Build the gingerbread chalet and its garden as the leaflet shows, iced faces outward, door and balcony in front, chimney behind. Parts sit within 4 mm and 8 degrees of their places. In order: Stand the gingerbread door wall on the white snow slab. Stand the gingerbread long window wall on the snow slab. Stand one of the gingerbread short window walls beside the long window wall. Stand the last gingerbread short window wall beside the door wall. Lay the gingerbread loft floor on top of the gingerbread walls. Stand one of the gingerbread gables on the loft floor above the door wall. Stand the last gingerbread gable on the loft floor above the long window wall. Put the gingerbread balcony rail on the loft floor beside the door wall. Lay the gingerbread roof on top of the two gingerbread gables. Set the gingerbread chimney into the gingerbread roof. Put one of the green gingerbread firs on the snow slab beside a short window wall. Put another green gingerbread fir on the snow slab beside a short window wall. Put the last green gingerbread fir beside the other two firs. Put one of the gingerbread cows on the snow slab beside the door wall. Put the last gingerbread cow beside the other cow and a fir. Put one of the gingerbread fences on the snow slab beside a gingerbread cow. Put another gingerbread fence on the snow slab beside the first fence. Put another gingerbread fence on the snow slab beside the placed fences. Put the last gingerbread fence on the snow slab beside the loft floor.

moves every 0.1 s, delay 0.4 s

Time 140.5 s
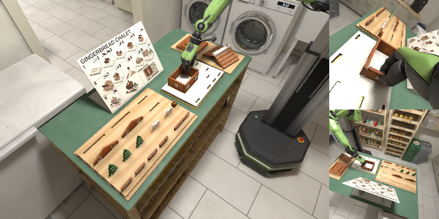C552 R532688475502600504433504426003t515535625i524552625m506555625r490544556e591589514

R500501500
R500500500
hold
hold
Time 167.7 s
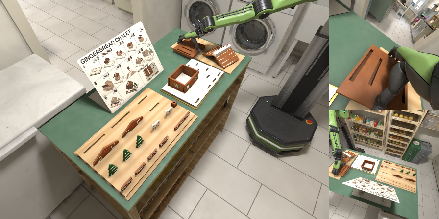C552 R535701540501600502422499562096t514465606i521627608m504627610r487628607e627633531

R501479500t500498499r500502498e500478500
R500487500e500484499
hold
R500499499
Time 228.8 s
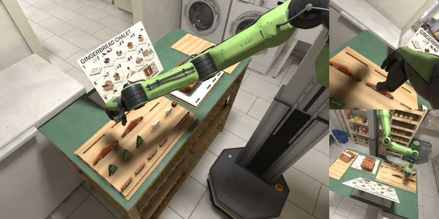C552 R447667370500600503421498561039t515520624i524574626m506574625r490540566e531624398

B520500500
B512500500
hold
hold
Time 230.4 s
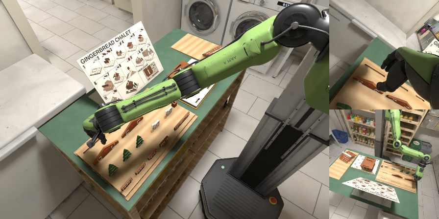C552 R432669353500600503421498561039t515520624i524574626m506574625r490540566e516625380

hold
R500500500
R500504500e500504500
R500512500e500512500
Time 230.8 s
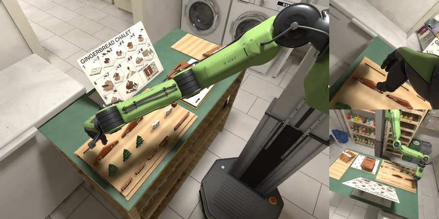C552 R433670353500600503421498561039t515520624i524574626m506574625r490540566e517625380

R500520500e500519500
R500525500e501522499
R500524500e501522500
R500522499e500521500
R500521499e500521500
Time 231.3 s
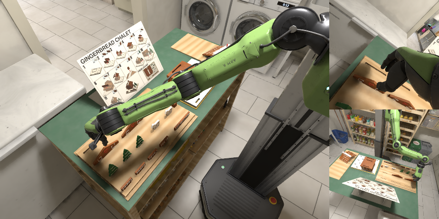C552 R433674353500600503421498561039t515520624i524574626m506574625r490540566e517627380

R500521500e500521500
R500519500e500521500
R500514500e499520501
hold
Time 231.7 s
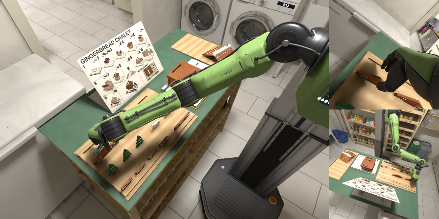C552 R432684353500600503421499561039t515520624i524574626m506574625r490540566e517637380

hold
R501499500
hold
hold
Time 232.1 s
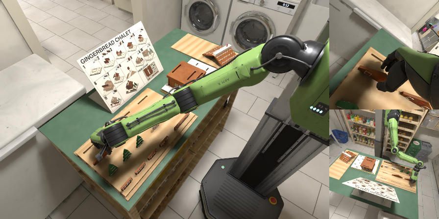C552 R432692353500600503421498561039t515520624i524574626m506574625r490540566e517646380

Rt500504500i500495500m500496500
Rt500505500i500494500m500495500
Rt500505500i500494500m500495500
Rt500504500i500494500m500495500
Rt500504500i500494500m500495500
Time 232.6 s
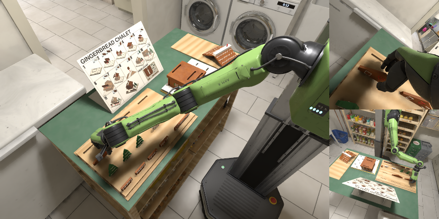C552 R433691353500600503421498561039t515520624i524574626m506574625r490540566e517646380

Rt500504500i500494500m500495500
Rt500504500i500494500m500495500
Rt500504500i500494500m500495500
Rt500504500i500494500m500495500
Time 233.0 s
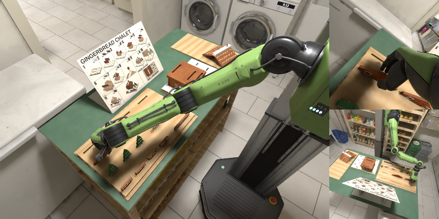C552 R433691353500600503421498561028t515525624i524567626m506568625r490540566e517646380

Rt500504500i500494500m500495500
Rt500504500i500493500m500495500
Rt500505500m500495500
Rt500501500i500498499m500495500
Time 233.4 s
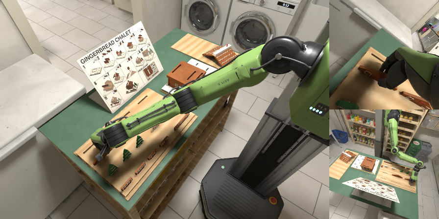C552 R433691353500600503421498561016t515530624i524559626m506562625r490540566e517646380

Rm500495500
Rt500506498i499494498m500499499
Rt501511497i498492498m500498498r500501498
Rt501513496i498491497r500500497
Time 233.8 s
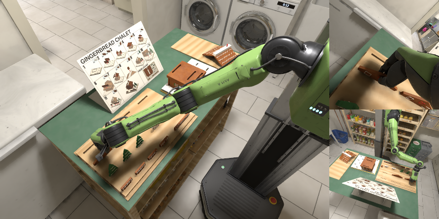C552 R433691353500600503421498561006t515533625i524554627m506556626r490540566e517646380

Ri498492497m499497498r500500497
Rr500500497
Rr500500497
hold
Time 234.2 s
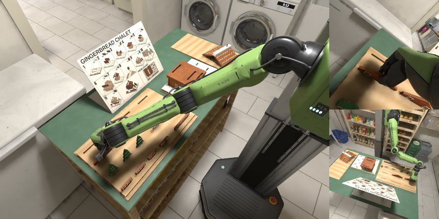C552 R433691353500600503421498561004t515533625i524552626m506554625r490540565e517646380

Rr500501497
R500496500e500497500
R500489500e500490500
R500482500i497491497r500501498e500482500
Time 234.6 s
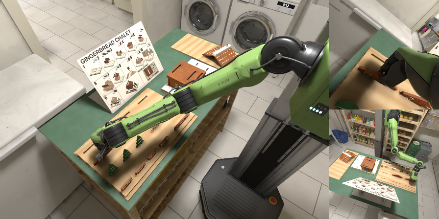C552 R433691353500600503421498561004t515534624i525552626m506553625r490540561e517646380

R501476500e500478500
R501472500e499476500
R500471500i498492497m500496498r500501499e499476500
R500474500e499477500
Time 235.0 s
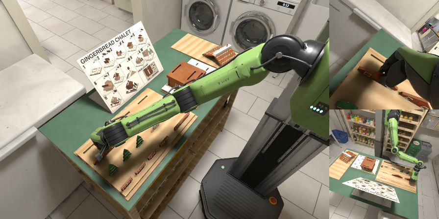C552 R432689353500600503421498561003t515534624i525552626m506553625r490541558e517644380

R500476500e500477500
R501477500e500478500
R501477500e500478500
R500478500e500478500
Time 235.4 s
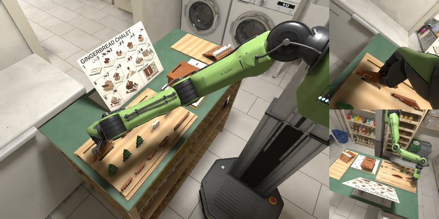C552 R433678353500600503421498561003t514534624i524551626m506554625r490542557e516634380

R500478500e500478500
R500481500e501479500
R501488500e501484500
hold
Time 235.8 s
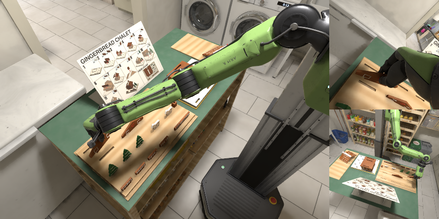C552 R433668353500600503421498561003t514534624i525551626m506555625r490543556e516624380

R500499500t503511497m500495498
hold
hold
hold
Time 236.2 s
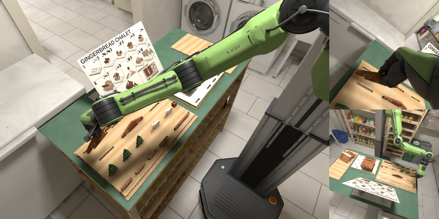C552 R433660353500600503421498561003t514534624i525551626m506555625r490543556e517615380

hold
B495500500
B487500500
Rt504512497 B479500500
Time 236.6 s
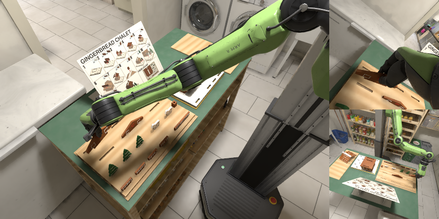C552 R432660353500600503421498561003t515534624i525551626m506554625r490543556e517615380

B471500500
B463500500
B455500501
B449500501
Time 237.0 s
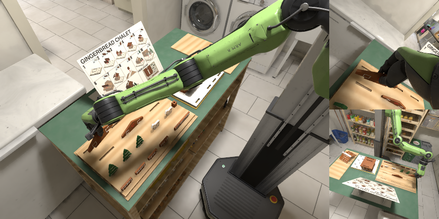C552 R434661355500600503421498561003t515534624i525551626m506554625r490543556e518615382

B443500501
B438500500
B434500500
B432500501
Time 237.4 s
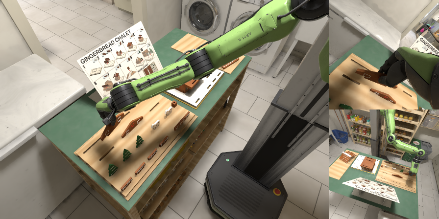C552 R445660368500600503421498561003t515534625i525551626m506554625r490543556e528615394

B429500501
B428500501
B428500501
B430500501
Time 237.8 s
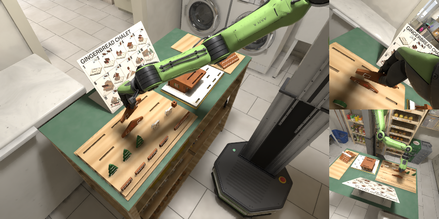C552 R462660389500600503421498561003t515534625i525551626m506554625r490543556e544615414

B432500500
B435500500
B438500501
B443500501
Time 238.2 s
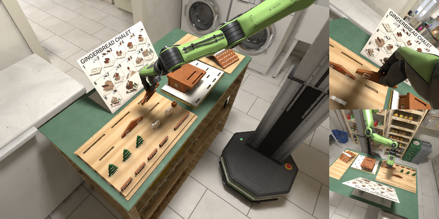C552 R481660413500600503421498561003t515534625i525551626m506554625r490543556e563615437

B449500500
B456500500
B464500500
B472500500
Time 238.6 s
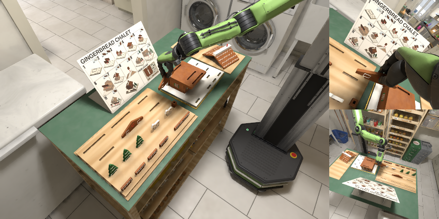C552 R499660434500600503421498561003t515534625i525551626m506554625r490543556e581615459

B479500500
B487500500
hold
hold
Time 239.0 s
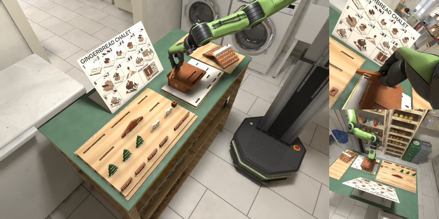C552 R510660448500600503421498561003t515534625i525551626m506554625r490543556e593615474

hold
Rt504512496i497492497m500496498
hold
hold
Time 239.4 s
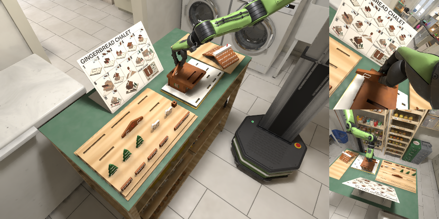C552 R513660452500600503420498561003t515534625i525551626m506554625r490543556e597615479

hold
hold
R501500500
R504500501500500501500
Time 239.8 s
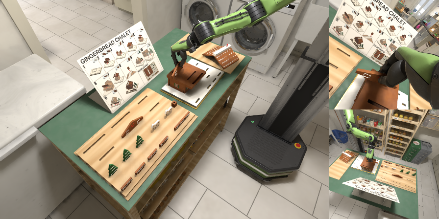C552 R512660451500600503420498561003t516534624i525551626m507554625r490543556e596615479

R507501501500501502500
R509502502
R512503502500502502500
R515504503500503502500
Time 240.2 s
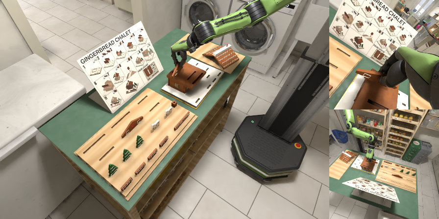C552 R513660451500600503421498561003t516534624i525551626m507554625r490543556e597615479

R517505503500503501500
R517504503500503500500
R517505502500504499500
R517505502500504499500
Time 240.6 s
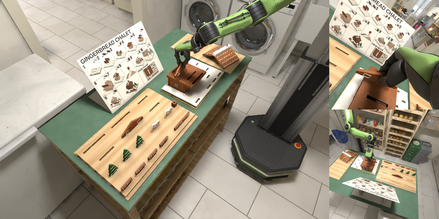C552 R517661452497600503422496562003t516534624i525551626m507554625r490543556e599617483

R516504501500503500500
R513503501500503500500
R510503501
R507502501500501499500
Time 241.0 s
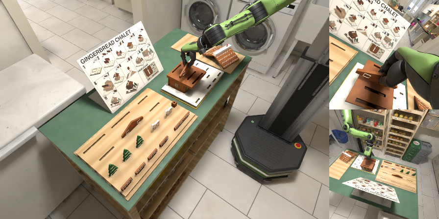C552 R524663454497600503426496567003t516534624i525551626m507554625r490543556e602620487

hold
hold
hold
hold
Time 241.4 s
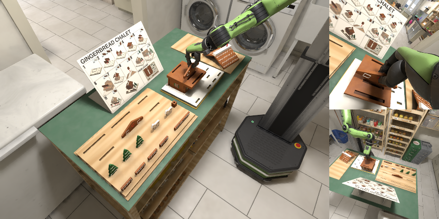C552 R529665455497600503428496569003t516534624i525551626m507554625r490543556e605621490

R501501500
R501502500
R500503500500501499500
R500505501
R500505501
R500505501500500499500
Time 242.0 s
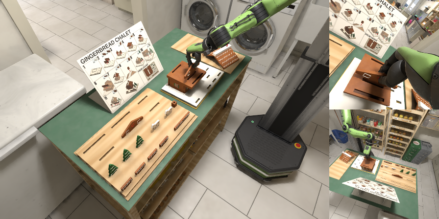C552 R530665455497600503428496569003t516534624i525551626m507554625r490543556e605622490

R500504501
R500502500
R500501500
hold
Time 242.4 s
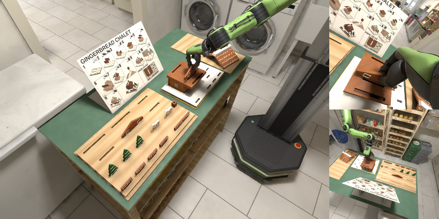C552 R530667455499600503429497570003t516534624i525551626m507554625r490543556e606622489

hold
hold
R501499499
hold
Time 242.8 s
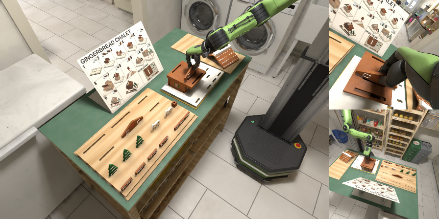C552 R530668455499600503429497570003t516534624i525551626m507554625r490543556e606622489

R501500499499500501500
R501501500
R501501500499499501500
R501500500
hold
R501499500500500500500
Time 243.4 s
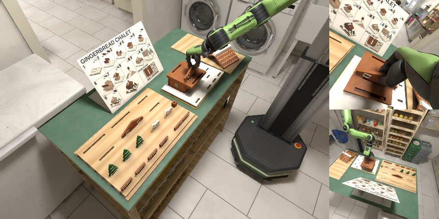C552 R530668455499600503429497570003t516534624i525551626m507554625r490543556e606622489

hold
hold
R500500500
hold
R500501499
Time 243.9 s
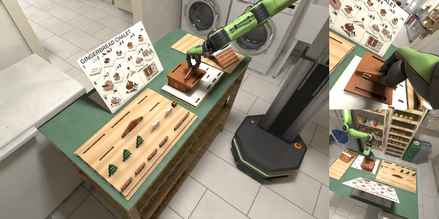C552 R530668455498600502428497569003t516534624i525551626m507554625r490543556e606622490

R500502499
R500503500e500504501
R501504500e500506501
R501504500e500506501
R500503500e500504500
R500504500e500504500
R500504499e500505500
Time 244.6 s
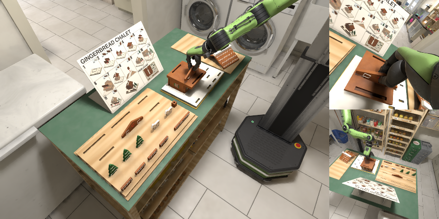C552 R530669455498600502428497569003t516534624i525551626m507554625r490543556e607623490

R500504499e500505500
R500503500e500504500
R500502500
R501502500
